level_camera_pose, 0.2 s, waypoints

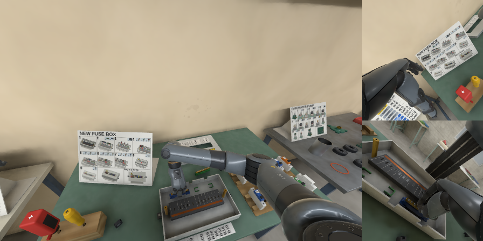R -6 636 307, -5 100 -1, 26 0 -97, 0, tips 17 42 121, 24 52 124, 6 51 122, -13 41 62. L -545 303 165, 0 100 0, -1 0 -100, 96, tips 17 13 122, 29 -106 123, 6 -107 125, -18 -107 121. Base. Head -14 34. Camera 1527, 0 56 83, 100 0 0
R498659327495600499526500403000t500500500i500500500m500500500r500500500 L364576291500600500499500400096t500500500i500500500m500500500r500500500 B500500500 E500500

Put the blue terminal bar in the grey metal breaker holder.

R499656327495600499526500403000t501508498i499494498m500498499
